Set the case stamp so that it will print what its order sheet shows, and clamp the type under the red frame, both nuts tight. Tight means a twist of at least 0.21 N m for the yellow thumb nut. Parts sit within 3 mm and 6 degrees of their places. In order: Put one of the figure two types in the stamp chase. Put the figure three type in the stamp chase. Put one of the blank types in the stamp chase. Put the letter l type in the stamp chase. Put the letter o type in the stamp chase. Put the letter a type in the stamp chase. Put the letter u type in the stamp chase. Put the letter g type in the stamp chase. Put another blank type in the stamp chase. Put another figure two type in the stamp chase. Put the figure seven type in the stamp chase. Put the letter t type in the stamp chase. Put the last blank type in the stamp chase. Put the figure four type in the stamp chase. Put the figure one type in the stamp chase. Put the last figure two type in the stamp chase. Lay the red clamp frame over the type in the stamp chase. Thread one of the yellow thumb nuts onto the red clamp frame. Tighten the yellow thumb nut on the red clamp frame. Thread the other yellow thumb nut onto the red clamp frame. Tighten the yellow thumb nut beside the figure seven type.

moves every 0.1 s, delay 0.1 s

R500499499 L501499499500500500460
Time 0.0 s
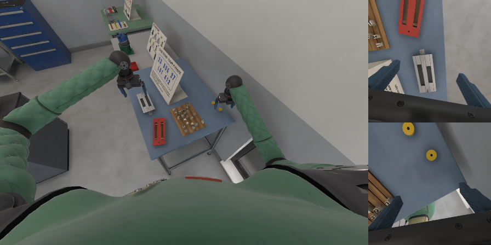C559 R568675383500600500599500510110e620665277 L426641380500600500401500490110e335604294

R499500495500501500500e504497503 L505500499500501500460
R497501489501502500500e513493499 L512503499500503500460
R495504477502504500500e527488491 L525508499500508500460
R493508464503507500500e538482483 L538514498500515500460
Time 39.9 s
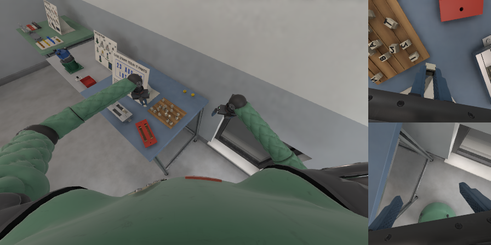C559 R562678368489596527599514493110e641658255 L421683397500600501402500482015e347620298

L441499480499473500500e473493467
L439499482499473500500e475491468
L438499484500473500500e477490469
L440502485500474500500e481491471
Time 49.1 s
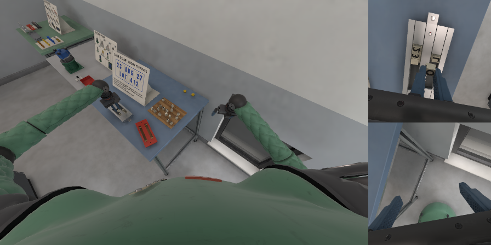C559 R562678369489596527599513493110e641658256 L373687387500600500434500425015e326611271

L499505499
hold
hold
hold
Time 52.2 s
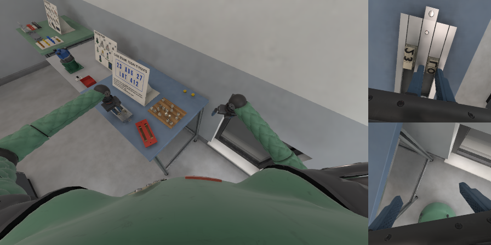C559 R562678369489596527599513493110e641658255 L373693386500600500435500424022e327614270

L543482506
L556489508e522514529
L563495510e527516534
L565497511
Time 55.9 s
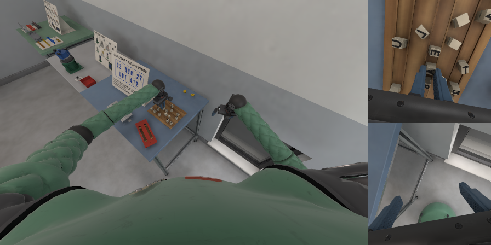C559 R562678368489596527599514493110e640658255 L457695400500600500437500423015e371636306

L485469498e488487504
L467473498e477484497
L448482497e469484488
L438492496e467486481
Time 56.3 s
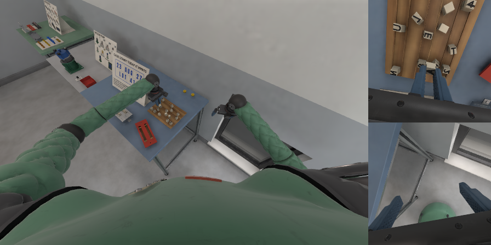C559 R562678368489596527599514493110e640658255 L447684400500600500436500423015e364631306

L435496496e467486479
L434498497500501500500e469486479
L433499497e470485478
L433498497e472485479
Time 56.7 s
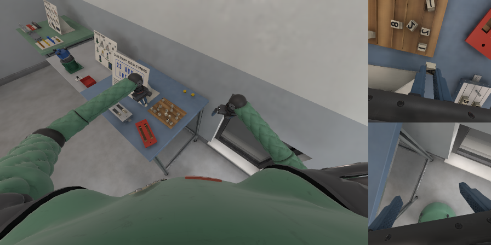C559 R562678368489596527599514493110e641658255 L422683399500600500436500423015e350625296

L433499496e474485479
L435500496e478486481
L435500497e480485482
L440506497
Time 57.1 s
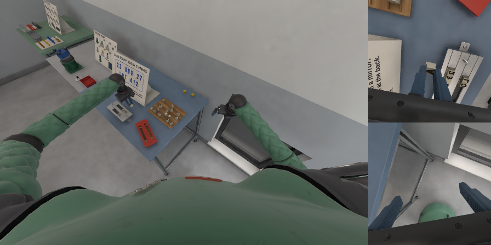C559 R562678368489596527599514493110e641658255 L394683398500600500436500423015e338619286

L449512497
L468515498
L485514499501501501500
L496509499
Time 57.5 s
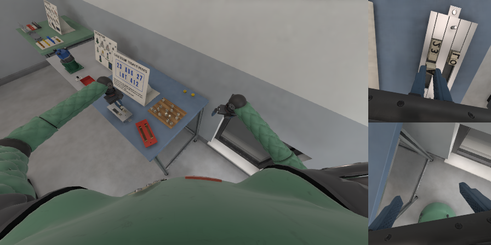C559 R562678369489596527599513493110e641658255 L376689397500600500436500423015e333615280

L500502499
L501498499500500500500
hold
L502498499
L503500499
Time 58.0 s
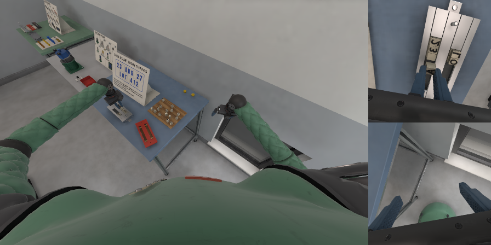C559 R562678368489596527599513493110e641658255 L375691397500600500435500424015e333616279

L505502498
L504505498
L503505498
L502505499
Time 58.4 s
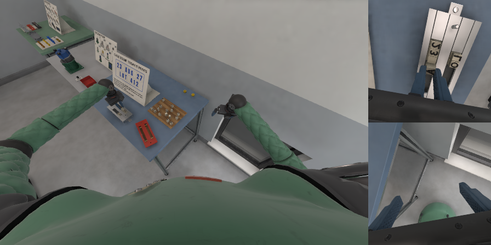C559 R562678368489596527599513493110e641658255 L377692397500600500435500424015e333617279

L502505499
L502505499
L502505500
L501501500
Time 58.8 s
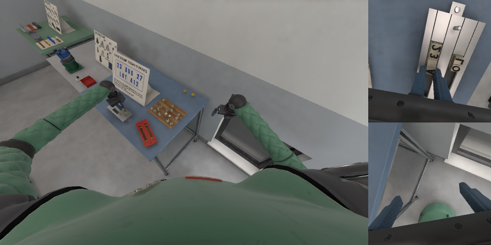C559 R562678369489596527599513493110e641658255 L377695397500600500435500424015e334618279

hold
hold
L501498500500500500515
L501498500500500500507
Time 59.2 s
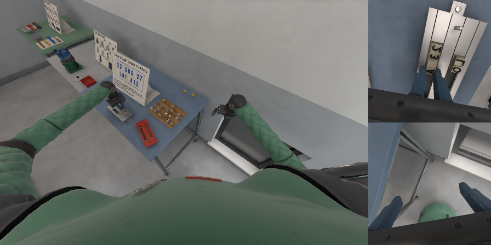C559 R562678369489596527599513493110e641658255 L377696397500600500435500424015e334618279

hold
hold
hold
hold
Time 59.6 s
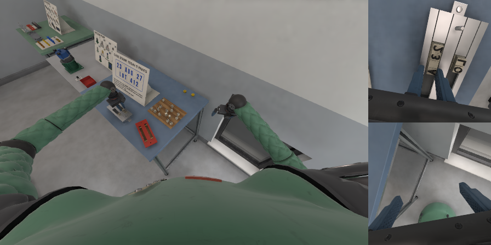C559 R562678368489596527599513493110e641658255 L377695397500600500435500424022e334618279

L501495498
L501488499
L507481499
L518476499
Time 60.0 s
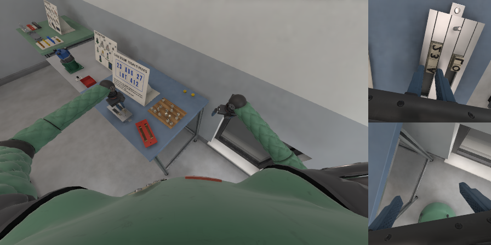C559 R562678368489596527599513493110e641658255 L377693397500600500435500424022e334618279

L534479498e507501513
L550486498e514507518
L561492498e521513522
L565496498500499500500e526517523
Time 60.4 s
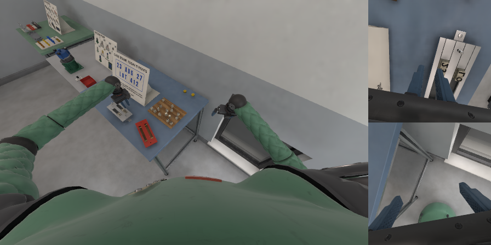C559 R562678369489596527599513493110e641658255 L393686397500600500435500424022e335617283

L566498499e529518525
L566499500e532518527
L564498502
L562498504
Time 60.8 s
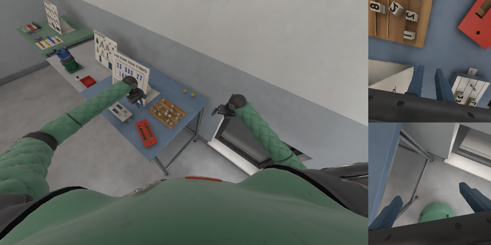C559 R562678368489596527599513493110e640658255 L419686397499600500436500423022e345624291

L562499506
L562499509500499499500e542514531
L564499511e545511533
L562498512e547509533
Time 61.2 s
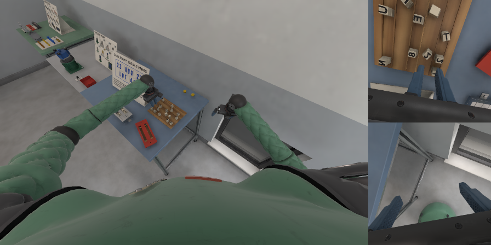C559 R562678368489596527599513492110e640658255 L445686400500600500436500423022e360630302

L561500512e549509531
L555503511
L544505509
L526508506
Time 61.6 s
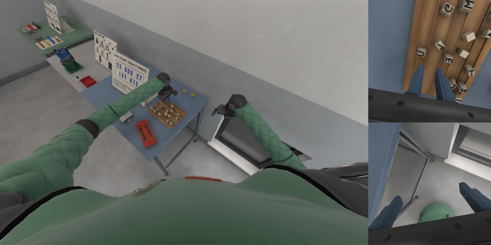C559 R562678368489596527599514492110e640658255 L468687405500600500436500423022e378634314

L512508502
L503503499
hold
hold
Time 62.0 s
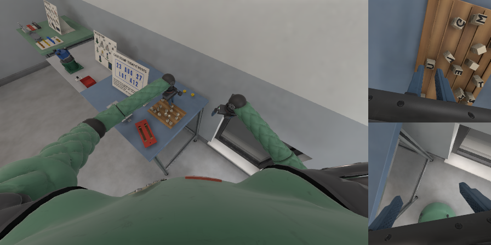C559 R562678368489596527599514493110e640658255 L473689406500600500437500423022e384636316

hold
L499506499
L497512499
L497515499
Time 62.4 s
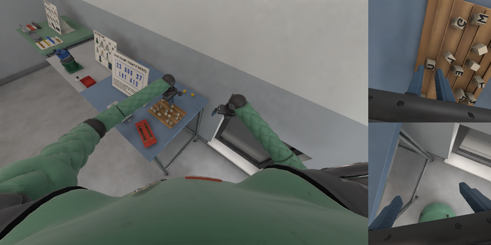C559 R562678368489596527599514493110e640658255 L473691406500600500436500423022e384636316

L498511499
L499508499
L499504499500500500488
L500501499
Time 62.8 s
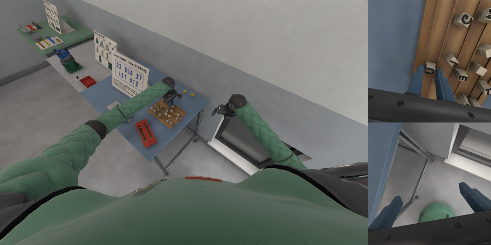C559 R562678368489596527599514493110e640658255 L473696407500600500437500423022e385638315

hold
hold
L499498499
L499490499501500500494
L498481498e498492506
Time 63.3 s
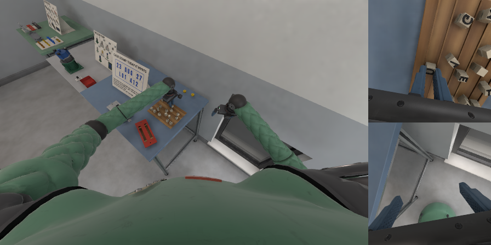C559 R562678368489596527599514493110e640658255 L473696407500600500436500423015e385638315

L492472497
L481469495
L462473492
L445483489
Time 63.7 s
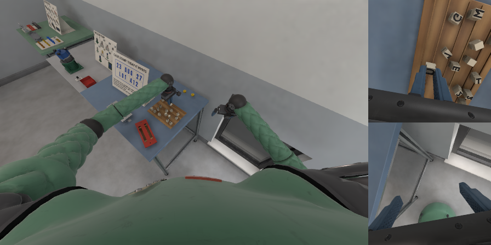C559 R562678368489596527599514493110e640658255 L470687406500600501437501423015e380635315

L434492487499500500500e456488477
L431496486e456487476
L430498487e458487474
L432500490e462487473
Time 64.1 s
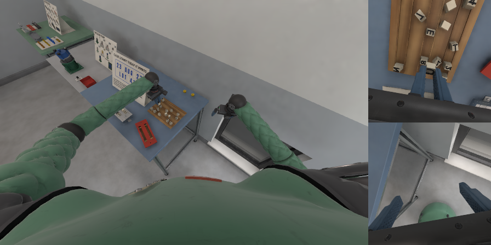C559 R562678368489596527599514493110e640658255 L446683401500600500436500423015e362630305

L431499492500501500500
L432499494
L430498497
L431499499e474483481
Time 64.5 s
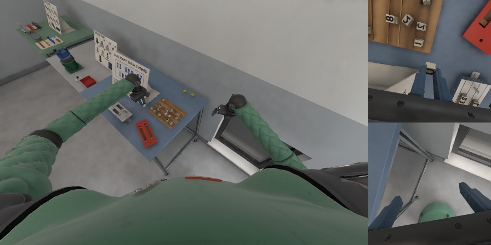C559 R562678368489596527599514493110e640658255 L418683398500600500436500423015e346624293

L431499501
L432500502
L437505502
L446511502
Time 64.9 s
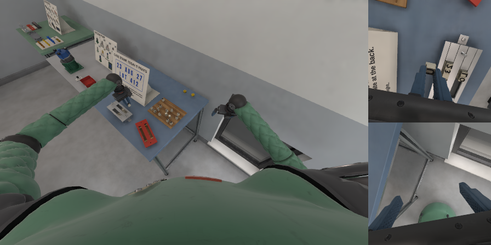C559 R562678368489596527599513493110e641658255 L389683399500600500436500423015e336617284

L464515501
L483515500
L496510500500501501500
L500503499
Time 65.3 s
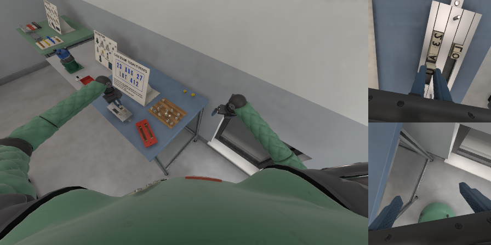C559 R562678368489596527599513493110e641658255 L373689400500600500436500423015e333616280

hold
hold
hold
hold
L502498499
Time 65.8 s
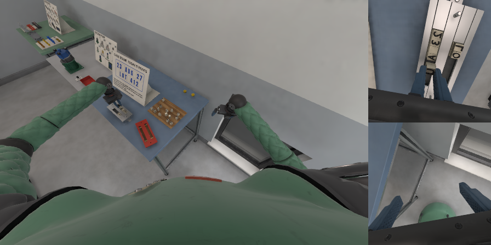C559 R562678368489596527599513493110e641658255 L373690399500600500435500424015e333616280

L503498500
hold
hold
hold
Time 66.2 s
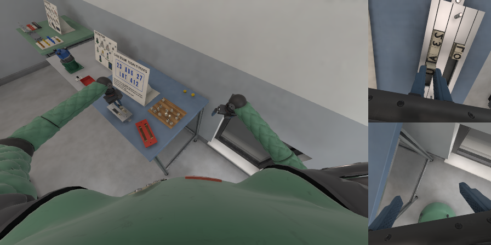C559 R562678368489596527599513493110e641658255 L373690400500600500435500424015e334616281

L502500497
L503503496
L502505497e503502504
L502505499e504502506
L502505500
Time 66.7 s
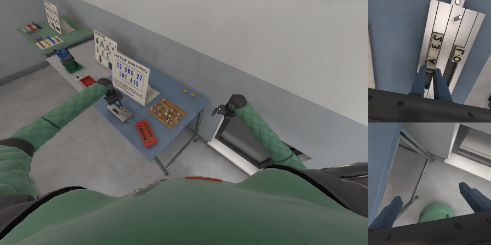C559 R562678368489596527599513493110e641658255 L374692399500600500435500424015e334617280

L502505499
L502505499
L501504499
hold
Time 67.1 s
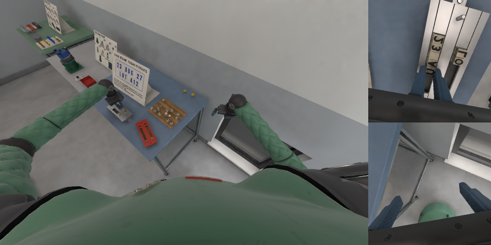C559 R562678369489596527599513493110e641658255 L374694399500600500435500424015e334617281

hold
hold
L501498500501500500514
L501498500501500500507
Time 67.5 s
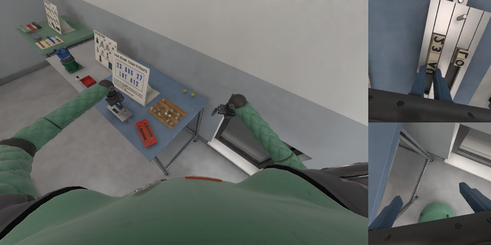C559 R562678368489596527599513493110e641658255 L374695399500600500435500424015e334617281

hold
hold
hold
hold
L501494499
